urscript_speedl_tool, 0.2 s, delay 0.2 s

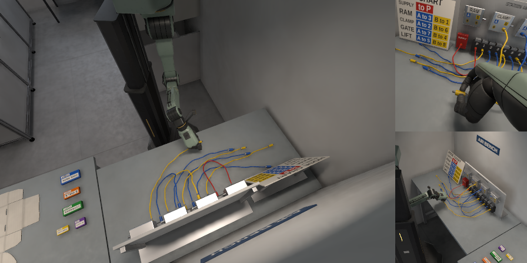R -4 1054 501, 36 92 16, 29 5 -96, 0, tips 22 43 129, 25 68 130, 8 52 79, -13 49 71. Base. Camera 1968, -1 87 48, 100 1 0

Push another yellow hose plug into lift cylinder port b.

speedl(in_tool([-0.090, 0.145, -0.171, -0.23, -0.01, 0.59]), a=5)
rq_move(255)
set_thumb([0.004, 0.021, -0.016])
set_index([0.004, -0.016, -0.015])
set_middle([0.000, 0.005, -0.005])
set_ring([0.000, 0.005, -0.005])
set_base([0.000, 0.000, 0.00])
